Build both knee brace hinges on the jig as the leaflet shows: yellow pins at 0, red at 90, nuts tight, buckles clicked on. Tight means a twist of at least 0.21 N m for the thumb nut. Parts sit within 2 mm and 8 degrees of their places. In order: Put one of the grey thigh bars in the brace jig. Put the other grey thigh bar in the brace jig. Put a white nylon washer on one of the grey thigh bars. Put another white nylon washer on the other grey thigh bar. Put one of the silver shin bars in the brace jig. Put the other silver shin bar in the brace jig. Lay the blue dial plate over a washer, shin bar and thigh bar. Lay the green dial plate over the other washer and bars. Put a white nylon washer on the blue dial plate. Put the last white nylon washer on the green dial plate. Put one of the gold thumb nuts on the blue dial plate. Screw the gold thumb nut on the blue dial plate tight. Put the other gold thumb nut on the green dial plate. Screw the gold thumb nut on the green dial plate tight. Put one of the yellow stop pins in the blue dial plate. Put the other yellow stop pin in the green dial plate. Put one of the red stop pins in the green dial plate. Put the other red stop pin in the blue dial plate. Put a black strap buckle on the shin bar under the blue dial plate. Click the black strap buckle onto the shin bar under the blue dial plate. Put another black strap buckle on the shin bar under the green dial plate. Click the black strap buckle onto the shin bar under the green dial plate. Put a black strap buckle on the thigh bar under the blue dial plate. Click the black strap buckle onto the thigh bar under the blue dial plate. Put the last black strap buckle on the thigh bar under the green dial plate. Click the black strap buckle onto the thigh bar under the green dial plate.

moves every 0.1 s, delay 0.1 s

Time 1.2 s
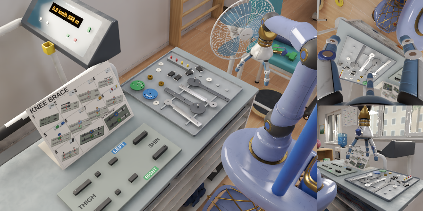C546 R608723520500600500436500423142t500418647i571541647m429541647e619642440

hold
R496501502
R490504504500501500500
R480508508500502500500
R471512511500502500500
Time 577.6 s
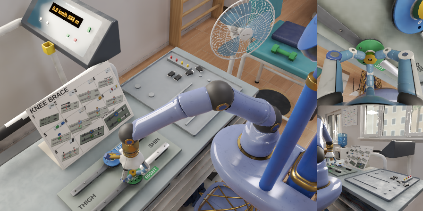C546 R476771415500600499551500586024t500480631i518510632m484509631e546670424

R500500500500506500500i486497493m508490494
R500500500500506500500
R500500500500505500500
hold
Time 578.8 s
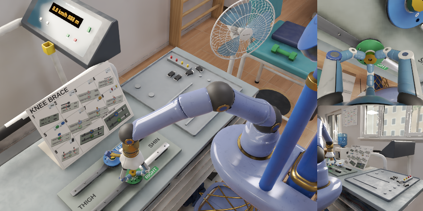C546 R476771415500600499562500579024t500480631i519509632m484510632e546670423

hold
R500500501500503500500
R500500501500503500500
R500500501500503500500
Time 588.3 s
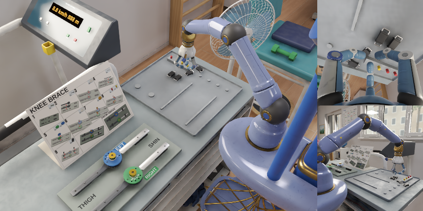C546 R538768582500600499428500569024t500480633i517510632m483510633e575675516

R507507523501497500500
R507505521501497500500
R505503517
R504502512500498500500
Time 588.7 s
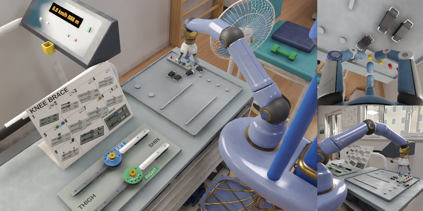C546 R541771592500600500424500565024t500480633i517510632m483510633e575683522

hold
R500500502
hold
hold
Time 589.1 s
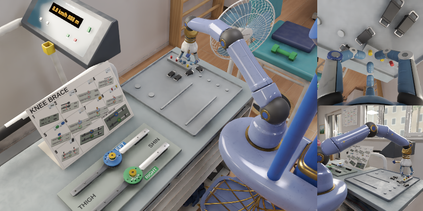C546 R542772595500600500423500564024t500480633i517510632m483510633e576686525

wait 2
R500501500
R500503501
R500505501
R499506501
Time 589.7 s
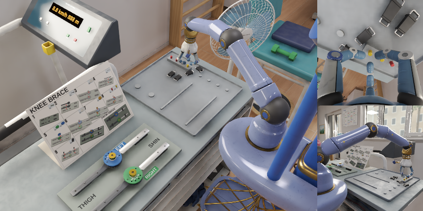C546 R542773596500600500423500564024t500480633i517510632m483510633e576687525

R499506500
R500505500
R501505500
R501505500
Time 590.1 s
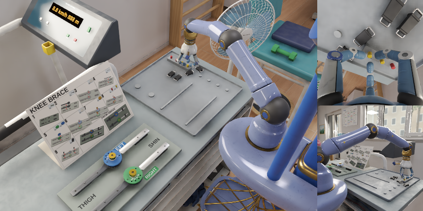C546 R542775596500600500423500564024t500480633i517510632m483510633e575688526

R500505500
R500505500
R499504500
R500504500
